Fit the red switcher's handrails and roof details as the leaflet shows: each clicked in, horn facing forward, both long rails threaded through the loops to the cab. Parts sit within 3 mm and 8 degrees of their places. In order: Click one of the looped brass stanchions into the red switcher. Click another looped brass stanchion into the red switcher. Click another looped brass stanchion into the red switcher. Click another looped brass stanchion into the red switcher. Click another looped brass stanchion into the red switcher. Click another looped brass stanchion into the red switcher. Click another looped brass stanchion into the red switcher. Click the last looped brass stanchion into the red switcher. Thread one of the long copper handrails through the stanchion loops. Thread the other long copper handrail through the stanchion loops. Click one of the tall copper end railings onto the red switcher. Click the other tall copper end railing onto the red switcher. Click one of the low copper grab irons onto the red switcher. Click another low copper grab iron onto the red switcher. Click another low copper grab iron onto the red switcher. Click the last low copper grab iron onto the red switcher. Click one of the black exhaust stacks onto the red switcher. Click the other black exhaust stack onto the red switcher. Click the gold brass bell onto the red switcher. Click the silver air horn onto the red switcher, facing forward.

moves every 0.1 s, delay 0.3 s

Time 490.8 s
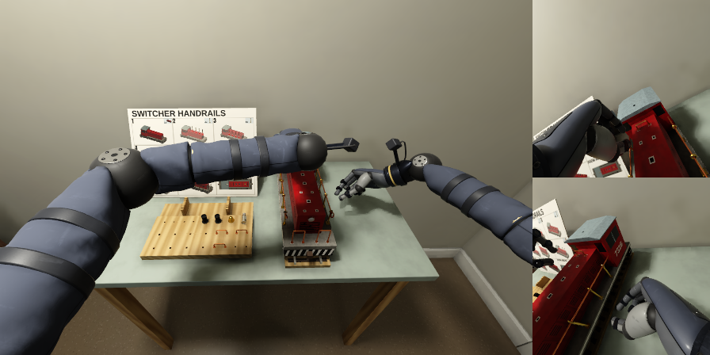C541 R556622370426559469484529594004t515532625i516560625m506543574r490540566l479539559e615579285 L515594377499591541515540410003t515467624i516440625m507456574r490459566l479461560e441557314

L473509475500500500500e470502496
L471514475e471506495
L471516476e470509493
L470515476e470507492
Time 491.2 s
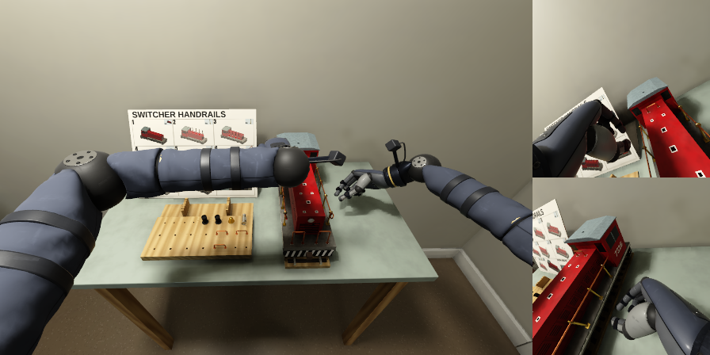C541 R556623370426559469484529594004t515532625i516560625m506543574r490540566l479539559e615580285 L505597368499591541514540410003t515467624i516440625m507456574r490459566l479461560e429559313

L469516474e469506490
L468516473e469509488
L469514474e470506487
L472520476e474511487
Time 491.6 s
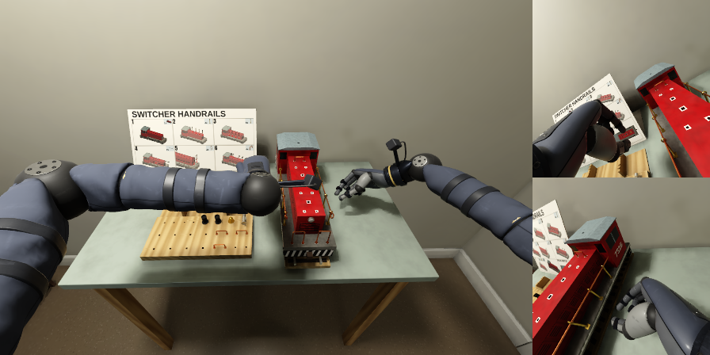C541 R556622370426559469484529594004t515532625i516560625m506543574r490540566l479539559e615580285 L490604356499591541514540410003t515467624i516440625m507456574r490459566l479461560e415562310

L476522478e478511488
L479525479e481512488
L480526480e482513488
L481525481e484512488
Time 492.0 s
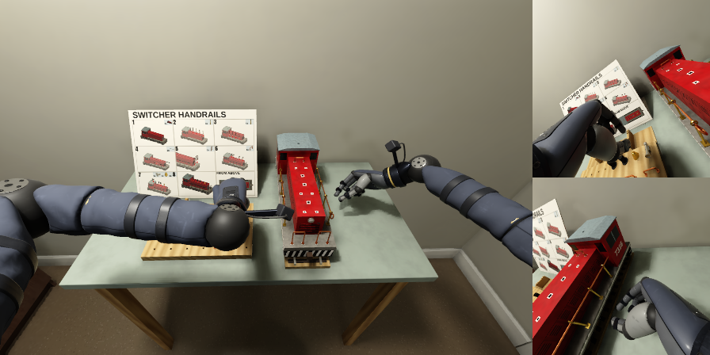C541 R556622370426559469484529594004t515532625i516560625m506543574r490540566l479539559e615579285 L479612345499591541514540410003t515467624i516440625m507456574r490459566l479461560e404566304

L481524482
L483522483
L486521485
L490519491
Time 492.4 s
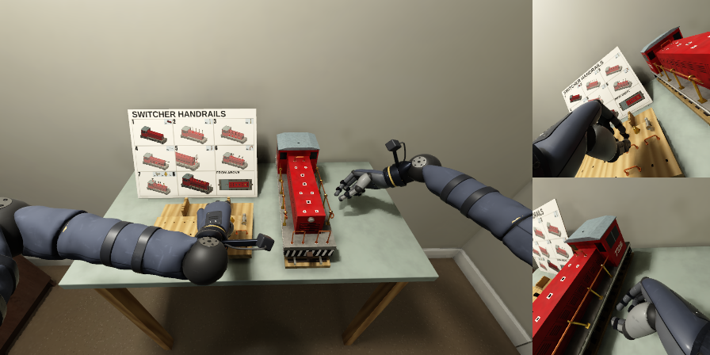C541 R556622370426559469484529594004t515532625i516560625m506543574r490540566l479539559e615579285 L471623337499591541514540410003t515467624i516440625m507456574r490459566l479461560e396571299

L493518497
L496514501e499503499
L498510503
L500506503
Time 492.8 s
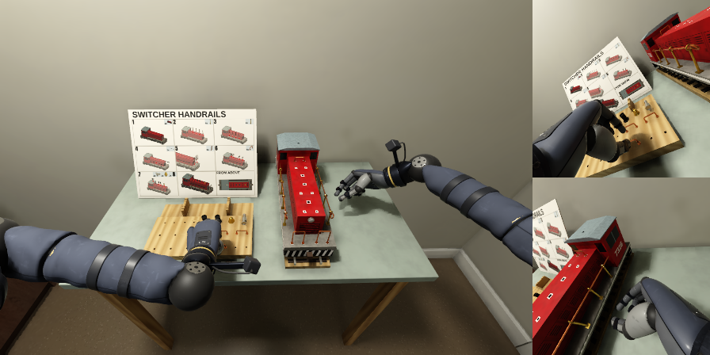C541 R556622370426559469484529594004t515532625i516560625m506543574r490540566l479539559e615579285 L466631334499592540514540409003t515467624i516440625m507456574r490459566l479461560e393576295

L500505502
L500503501
hold
hold
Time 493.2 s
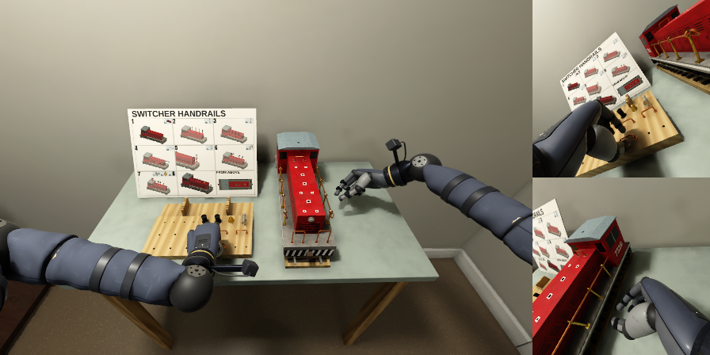C541 R556622370426559469484529594004t515532625i516560625m506543574r490540566l479539559e615579285 L466633335499592540514540409003t515467624i516440625m507456574r490459566l479461560e393576295

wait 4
Lt500495500i500504500
hold
Lt500494500i500504500
Lt500495500i500504500
Lt500495500i500504500
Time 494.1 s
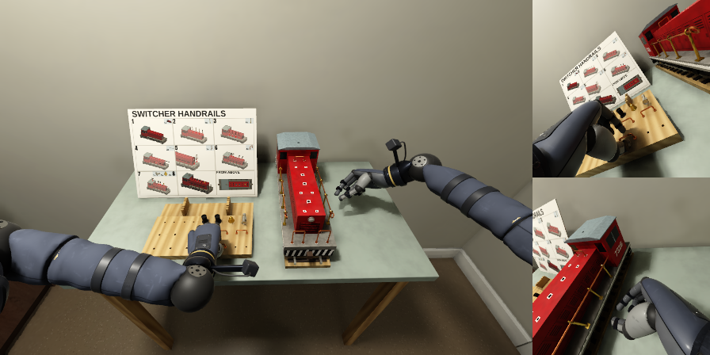C541 R556622370426559469484529594004t515532625i516560625m506543574r490540566l479539559e615579285 L466634335499592540514540409000t515464625i516442625m507456574r490459566l479461560e393576295

Lt500499500i500503500
Lt501495498i501505498m500500499r500500499l500500499
Lt501493497i501506497m500500497r500500497l501500497
Lt501491498i501506498
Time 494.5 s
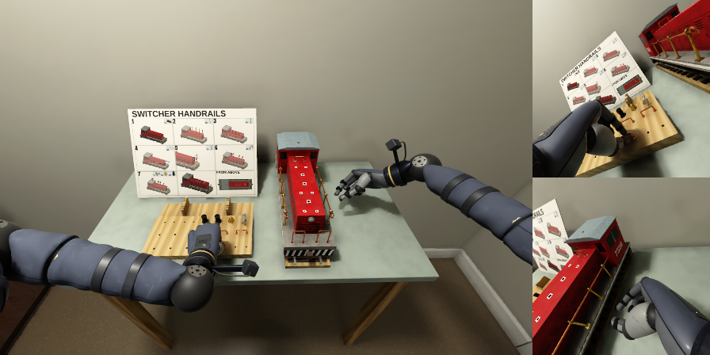C541 R556622370426559469484529594004t515532625i516560625m506543574r490540566l479539559e615579285 L466633335499591540514540410000t515460625i516445626m507456574r490459566l479461560e393576295

Lt501492498m500500497r500500497l501500497
Lt501493498i501507498m500500497r500500497l500500498
Lm500500497l500500498
hold
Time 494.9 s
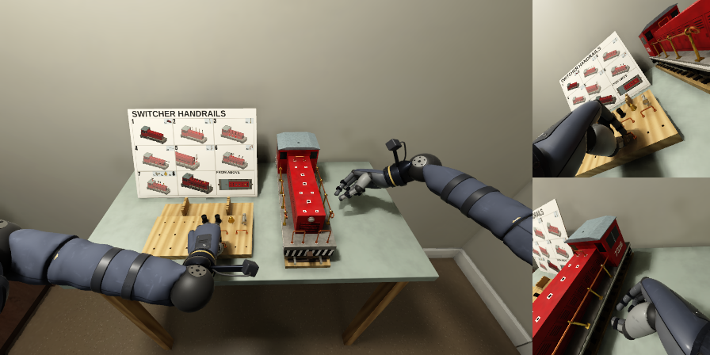C541 R556622370426559469484529594004t515532625i516560625m506543574r490540566l479539559e615579285 L466634335499592540514540410000t515459625i516445626m507456571r490459563l479461557e393576295

Lm500500498r500499498l500499499
hold
hold
L500499500
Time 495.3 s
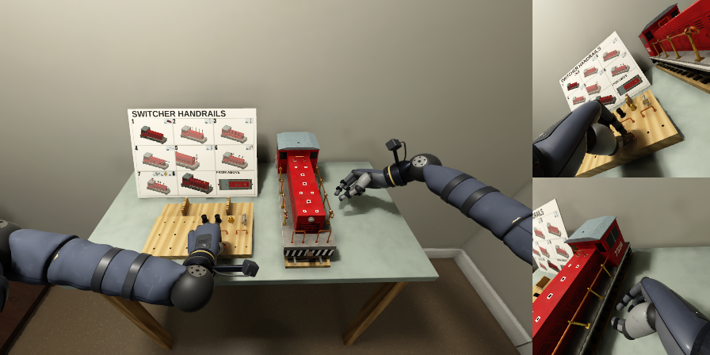C541 R556622370426559469484529594004t515532625i516560625m506543574r490540566l479539559e615579285 L466633335499591540514540410000t515459625i516445626m507456567r490459560l479460554e393576295

L500497500
L500495500
L500493500
L500491500
L500489500
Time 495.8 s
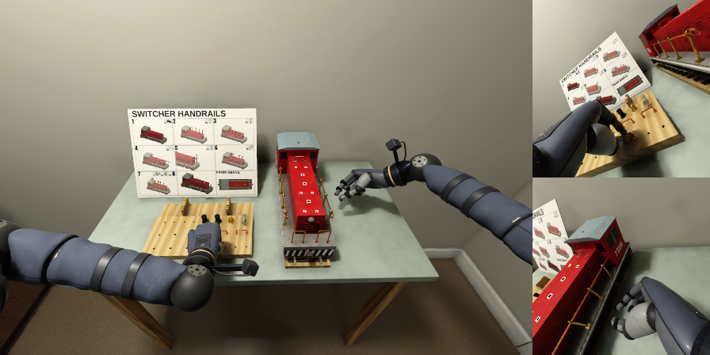C541 R556622370426559469484529594004t515532625i516560625m506543574r490540566l479539559e615579285 L466632335499592540514540409000t515459625i516445626m507456567r490459559l479460554e393576295

L500487500
L500485500
L502485503e501490503
L505487506e504490506
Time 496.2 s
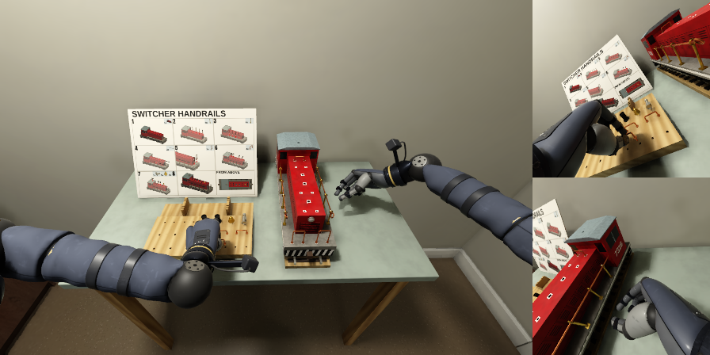C541 R556622370426559469484529594004t515532625i516560625m506543574r490540566l479539559e615579285 L466628335499592540514540409000t515459625i516445626m507456567r490459559l479460554e392574295

L508486510
L509483512
L510480514
L511478515
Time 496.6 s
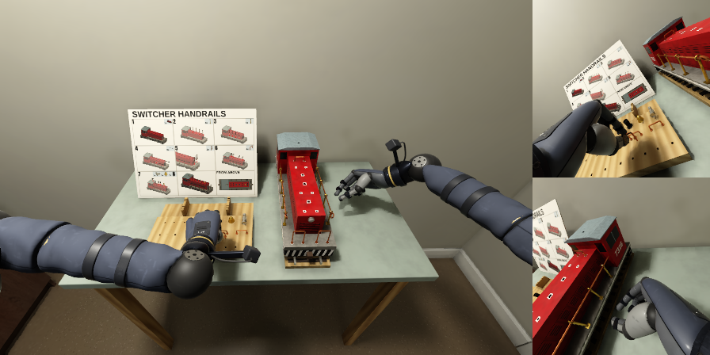C541 R556622370426559469484529594004t515532625i516560625m506543574r490540566l479539559e615579285 L468622338499592540514540409000t515459625i516445626m507456567r490459559l479460554e393570297

L513475516e511484510
L515473518
L521475518
L526479518
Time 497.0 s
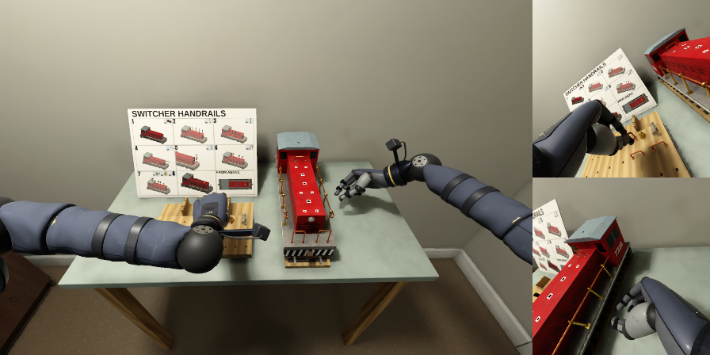C541 R556622370426559469484529594004t515532625i516560625m506543574r490540566l479539559e615579285 L474611345499592540514540409000t515459625i516445626m507456567r490459559l479460554e397565301

L531481518e529490516
L533483518e534490516
L535483518e534492514
L536483517e533493512
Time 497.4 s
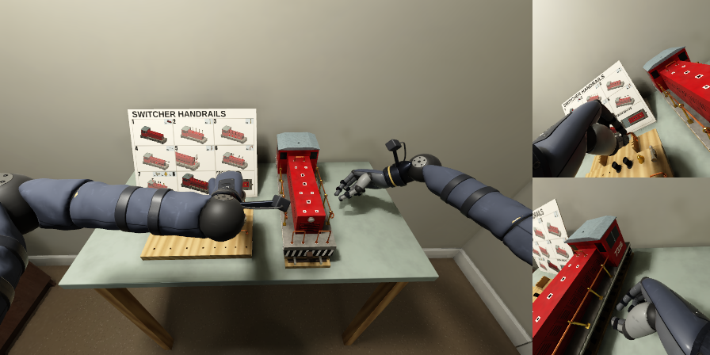C541 R556622370426559469484529594004t515532625i516560625m506543574r490540566l479539559e615579285 L484603352499592540514540409000t515459625i516445626m507456567r490459559l479460554e407561307

L535483517e535491511
L535485517e535493509
L533487520e533495507
L530493524e531497505
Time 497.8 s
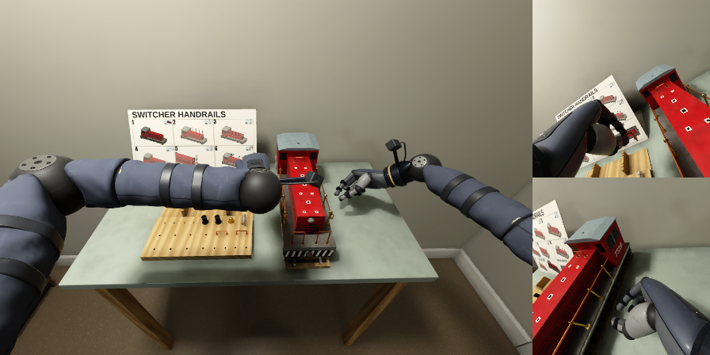C541 R556621370426559469484529594004t515532625i516560625m506543574r490540566l479539559e615579285 L501594361499592540514540409000t515459625i516445626m507456567r490459559l479460554e423556312

L526499526e529500503
L524502526
L522503525
L520503523
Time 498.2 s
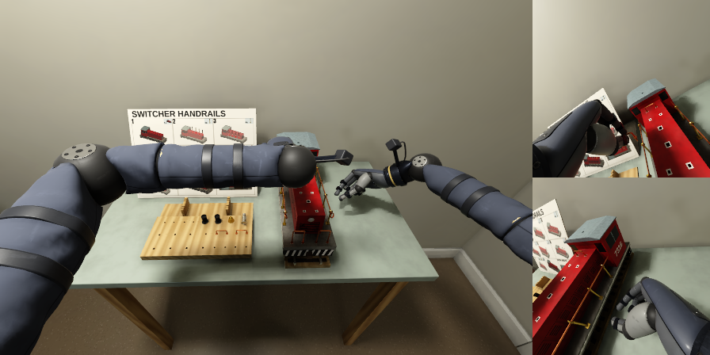C541 R556622370426559469484529594004t515532625i516560625m506543574r490540566l479539559e615579285 L514592371499592540514540409000t515459625i516445626m507456567r490459559l479460554e437555314

L517506518
L513509513
L509510510
L506509507
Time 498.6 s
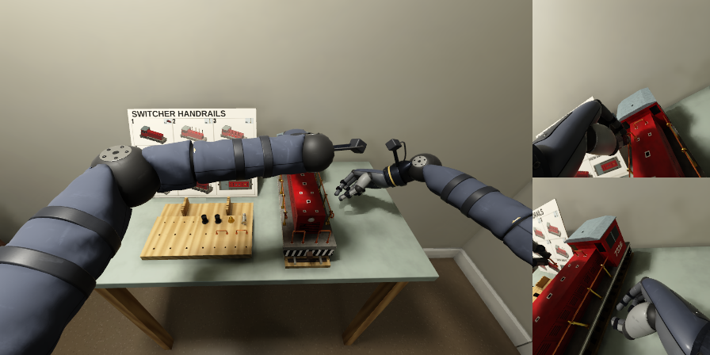C541 R556622370426559469484529594004t515532625i516560625m506543574r490540566l479539559e615579285 L522594379499592540514540409000t515459625i516445626m507456567r490459559l479460554e448557314

L503507503
L501504501
L500502500
hold
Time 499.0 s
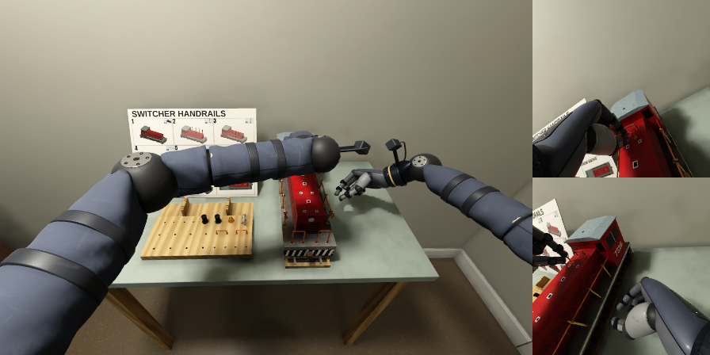C541 R556622370426559469484529594004t515532625i516560625m506543574r490540566l479539559e615579285 L525598382499592540514540409000t515459625i516445626m507456567r490459559l479460554e452559314

hold
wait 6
L500500501
L500501501
L500502500
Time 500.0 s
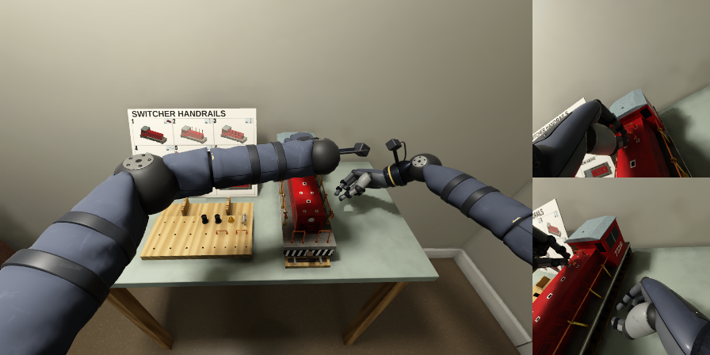C541 R556622370426559469484529594004t515532625i516560625m506543574r490540566l479539559e615579285 L525598383499592540514540410000t515459625i516445626m507456567r490459559l479460554e452560314

hold
L499502499
hold
L500502499
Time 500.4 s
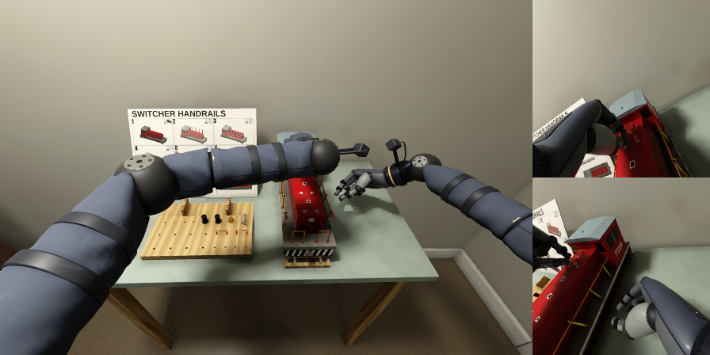C541 R556622370426559469484529594004t515532625i516560625m506543574r490540566l479539559e615579285 L525599383499592540514540409000t515459625i516445626m507456567r490459559l479460554e452560314

L500502500
hold
L500500500
hold
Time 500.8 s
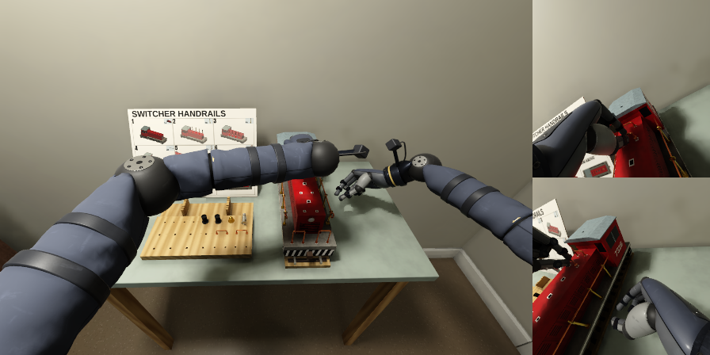C541 R556622370426559469484529594004t515532625i516560625m506543574r490540566l479539559e615579285 L525600383499592540514540409000t515459625i516445626m507456567r490459559l479460554e452560314

hold
hold
L500500499
hold
L500501499e500496500
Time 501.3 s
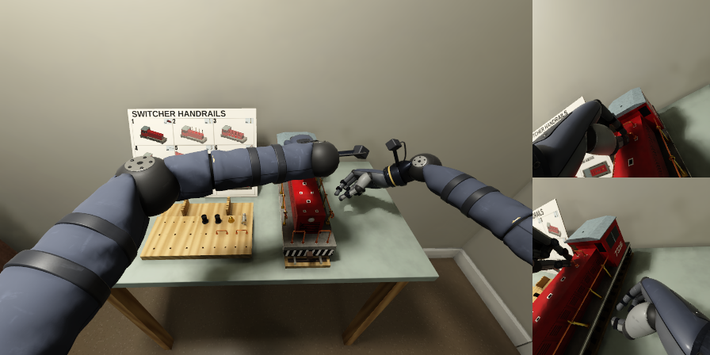C541 R556622370426559469484529594004t515532625i516560625m506543574r490540566l479539559e615579285 L525600383499592540514540409000t515459625i516445626m507456567r490459559l479460554e452560314

L500501499t501495499i501505499l500499499
Lt500498500i500502500l500500499
Lt500501500i500499500l500501500
Lt500502499i500498499l500501501
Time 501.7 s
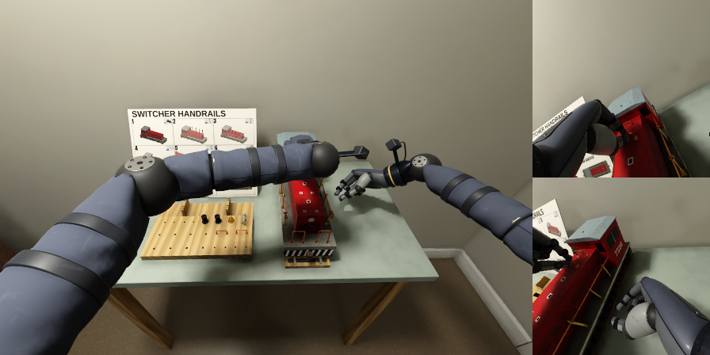C541 R556622370426559469484529594004t515532625i516560625m506543574r490540566l479539559e615579285 L525600382499591540514540410000t515459625i516445626m507456567r490459559l479460554e452560314

Lt500503499i500497499
Lt500504500i499496500
Lt500504500i499497500r500500501
Li500499500m500500502r500501503l500500502
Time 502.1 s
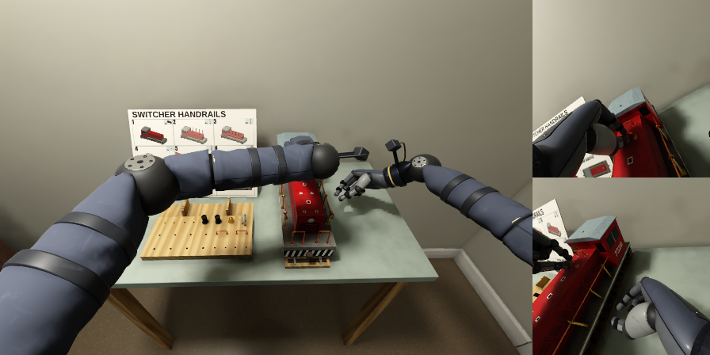C541 R556622370426559469484529594004t515532625i516560625m506543574r490540566l479539559e615579285 L525600382499591540514540410000t515461624i516444625m507456567r490458559l478460554e452560314

Lr500502503l501501502
Lm500500502r500502503l501501503
Li500501500m500500502r500500502
L499498499m500500502r500500502l500500502
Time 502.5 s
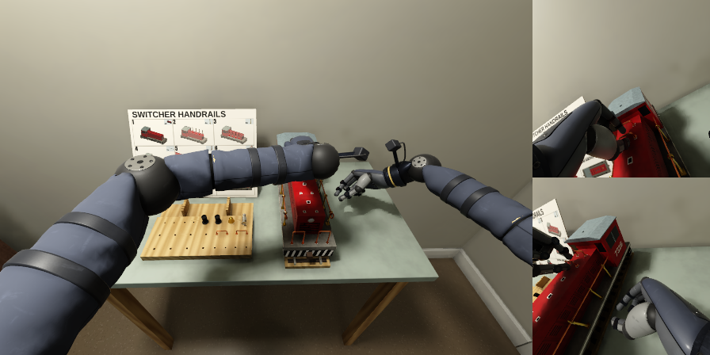C541 R556622370426559469484529594004t515532625i516560625m506543574r490540566l479539559e615579285 L525600382499592540514540409001t515465624i516441625m507456568r490460562l478461556e452560314

L499496498m500500502r500500502
L499494499500499500500m500500502l500500501
L500494500m500500502r499499502l500500501
Lm499500502
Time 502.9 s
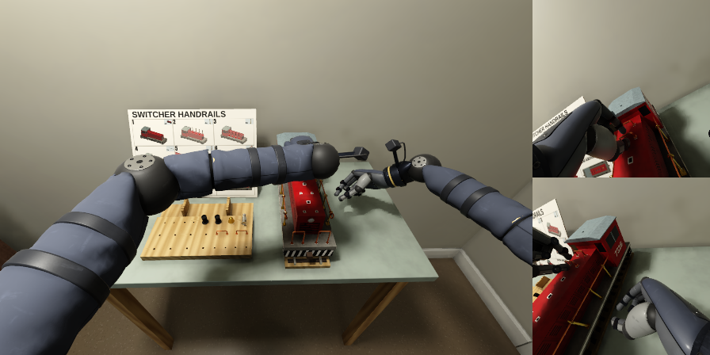C541 R556622370426559469484529594004t515532625i516560625m506543574r490540566l479539559e615579285 L525600382499592540514540410001t515465624i516442625m507456571r491460564l479461558e452560314

Lm499500502
Lt500496500i500504500m500500502
hold
Lt500495500i500505500
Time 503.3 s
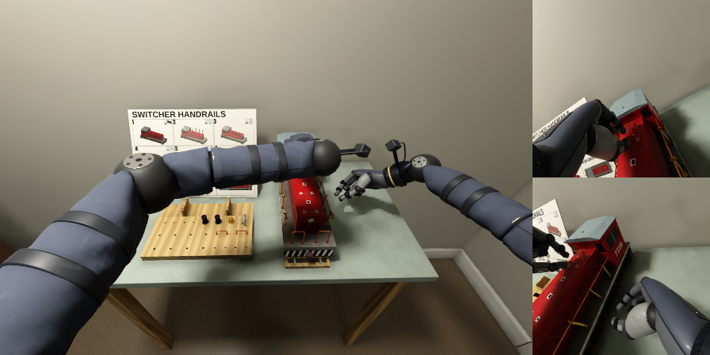C541 R556622370426559469484529594004t515532625i516560625m506543574r490540566l479539559e615579285 L525598382499592540515540410001t515465624i516442625m506456574r490460566l479461559e452559314

Lt500496500i500505500
Lt500496500
Lt501495498i501506498m500500499r500500499
Lt501493498i501508498m500500497r500500497l501499498
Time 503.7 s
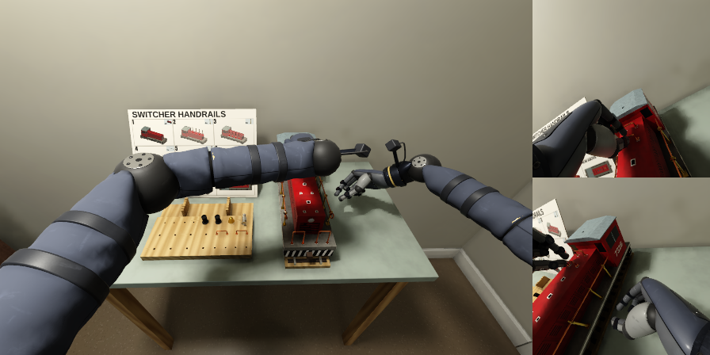C541 R556622370426559469484529594004t515532625i516560625m506543574r490540566l479539559e615579285 L525598382499592540515540410000t515460624i516446626m506456574r490460566l479461559e452559314

Ll501500497
L499502500m500500497r500500497l501500497
L499503500m500500497r500500497l500500498
L500503500m500500497r500500497l500499498
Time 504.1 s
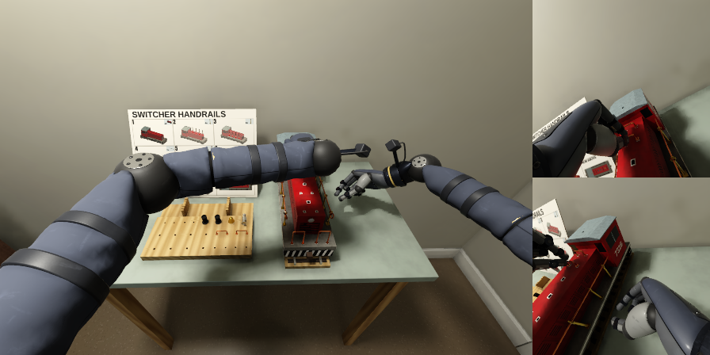C541 R556622370426559469484529594004t515532625i516560625m506543574r490540566l479539559e615579285 L525598382499592540515540410000t515459624i517448626m506456572r490460564l479461557e452559314

L500503500m500500497
L500503500m500500497r500499498l500499498
L500504501
L500505501
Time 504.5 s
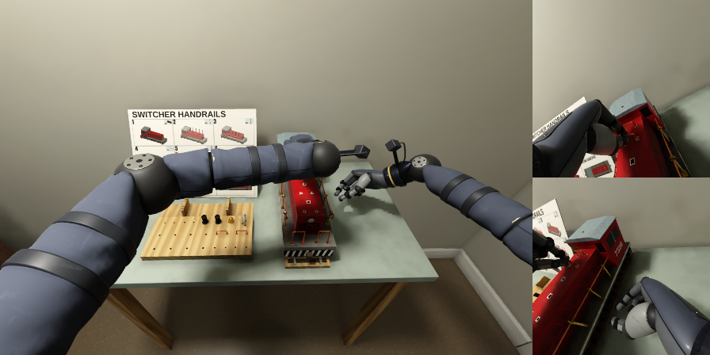C541 R556622370426559469484529594004t515532625i516560625m506543574r490540566l479539559e615579285 L525599382499591540515540410000t515458624i517449625m506456568r490460561l479460555e452560314

Lr500499499
L500505501
hold
hold
hold
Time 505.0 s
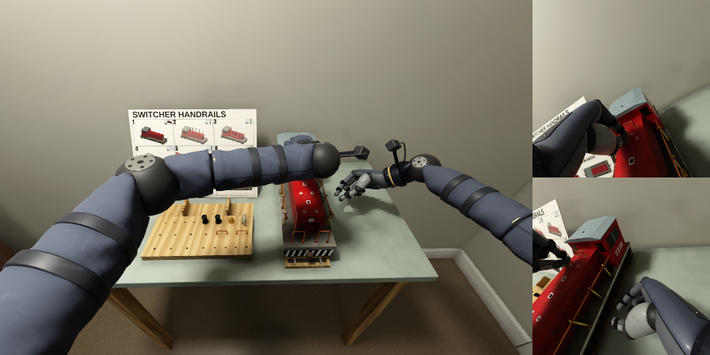C541 R556622370426559469484529594004t515532625i516560625m506543574r490540566l479539559e615579285 L525600382499591541515541410000t514457624i517449625m506456566r490458559l478460553e452560314

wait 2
L500503501
L500502501
L500500500
L500498500
L499496499
L499493498
L499492496t501498499i500502499m500500502r500501501l500500501
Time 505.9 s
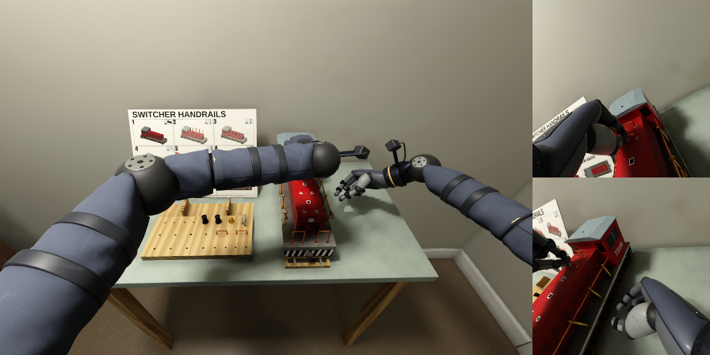C541 R556622370426559469484529594004t515532625i516560625m506543574r490540566l479539559e615579285 L525599382499591540515540410000t514457624i517450625m506456566r490458559l478460553e452560314

L499493496t501504500i500495500m500500505r500502503l501502503
L499495497t501508500i499491500m500500506r500502504l501501506
L499498499m500500506r500502504
Lr500500502l500500503
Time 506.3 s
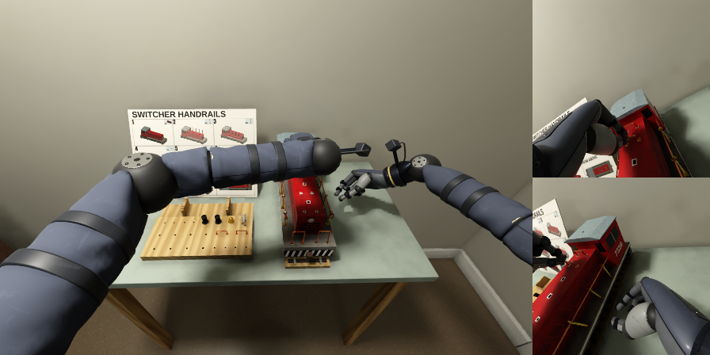C541 R556622370426559469484529594004t515532625i516560625m506543574r490540566l479539559e615579285 L525596381499592540515540410000t515458624i517449625m506456569r490459560l479460555e451558314

Lr500500502
hold
Lr500499501
Lr500499501
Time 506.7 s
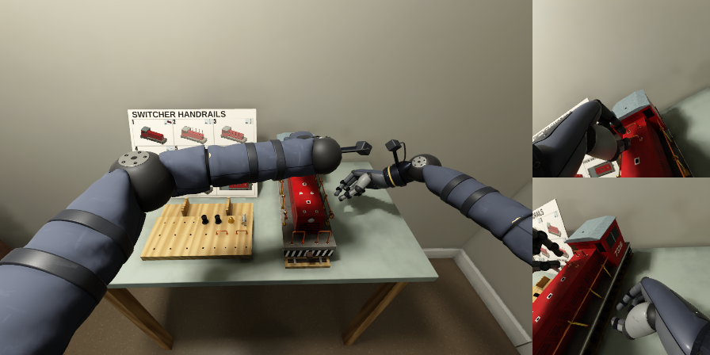C541 R556622370426559469484529594004t515532625i516560625m506543574r490540566l479539559e615579285 L524596380499592540515540410001t515465624i516441625m507456575r490460565l479461560e451558314

hold
L499500499t500502500i500498500
L495499496
L489498492
L484498488
L480498485e477495501
L477497483
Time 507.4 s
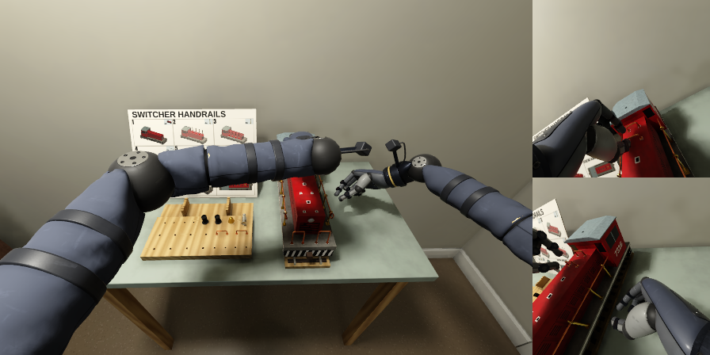C541 R556622370426559469484529594004t515532625i516560625m506543574r490540566l479539559e615579285 L523596379499592540515540410004t515467624i516440625m507456575r490460566l479461560e448558314

L475497481499501500500
L472502480
L470508481
L467513482e468504495
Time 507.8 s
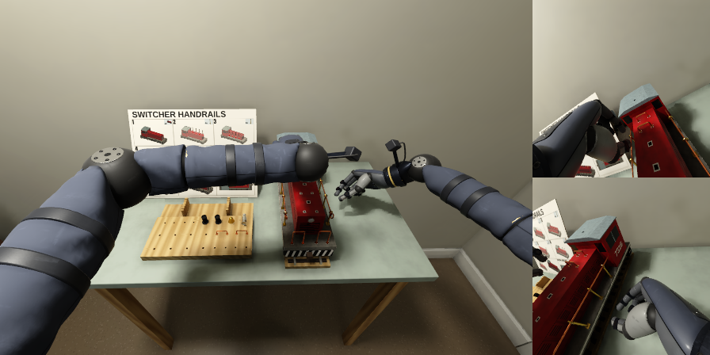C541 R556622370426559469484529594004t515532625i516560625m506543574r490540566l479539559e615579285 L514595373499591541515540410004t515467624i516439625m507456575r490460566l479461560e437557314

Re500501500 L466516482e466504493
L465517481e466507491
L464517480e465507488
L463520480e465509486
